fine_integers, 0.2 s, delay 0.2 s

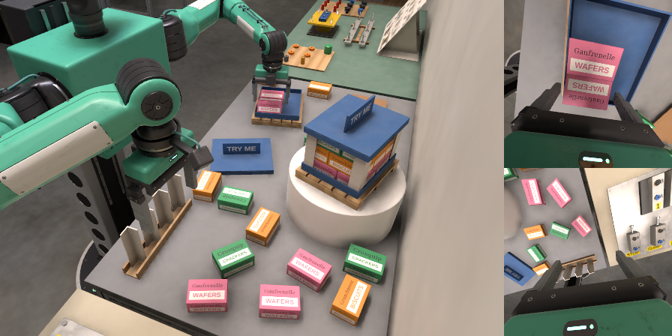R 505 -293 323, 0 -1 -100, -2 -100 1, 106. L 333 454 84, 0 -1 -100, 94 34 0, 103. Base. Camera 832 -608 778, -36 66 -66, 88 48 0
50539,-29297,32329,31357,-282,-14,10600,33272,45378,8382,18038,25707,-96,10321,0,0,0

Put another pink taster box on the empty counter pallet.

55940,-26618,26705,30978,-4999,36,10600,36220,51933,12287,18090,25777,-63,10321,1,-2,-1
